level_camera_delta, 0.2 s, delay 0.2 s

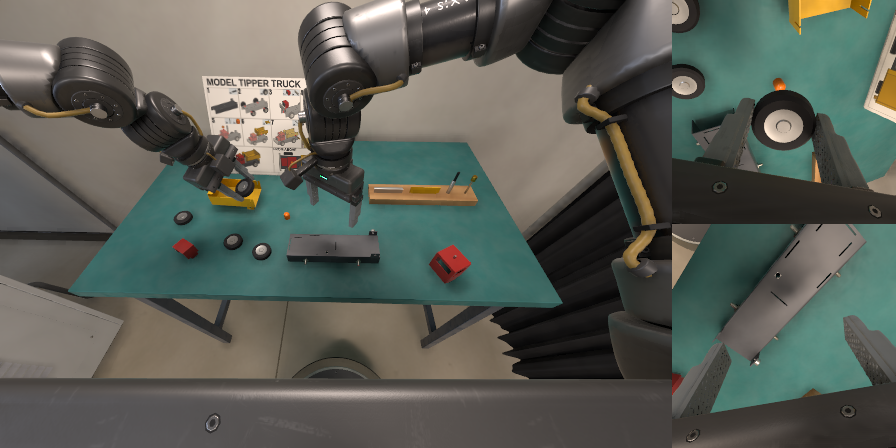R -6 366 327, 0 100 0, -80 0 60, 96. L -230 379 414, 33 91 25, 33 -36 87, 49. Base. Head 0 52. Camera 534, 0 79 62, 100 0 0

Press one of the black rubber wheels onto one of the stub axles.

R499521498501530500500 L487491499516528488490 B500500500
